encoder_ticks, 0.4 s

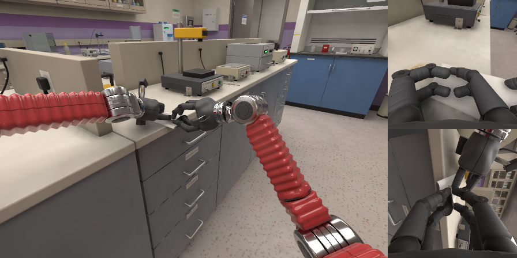R joints 63 14 -19 94 54 -66 -14, 739 -53 965, 65 69 -31, 21 23 95, 0, tips 19 -8 148, 18 7 148, -18 8 149, -18 -7 148. L joints 117 21 -108 77 -130 30 -25, 824 13 956, 83 -39 -41, -42 -91 0, 0, tips 0 0 147, 18 -11 108, -18 -11 109, -18 11 108. Torso joints 252. Camera 178 -14 1203, 88 -14 -45, -15 -99 0
2766,2206,1832,3112,2661,1293,1892,0,19,-8,148,18,7,148,-18,8,149,-18,-7,148,3378,2287,817,2922,564,2391,1765,0,0,0,147,18,-11,108,-18,-11,109,-18,11,108,252

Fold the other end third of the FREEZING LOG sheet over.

2763,2208,1832,3113,2662,1294,1890,0,18,8,140,18,-15,137,-18,-16,137,-18,14,138,3376,2287,817,2922,561,2391,1766,0,0,0,147,18,-11,108,-18,-12,108,-18,12,108,252
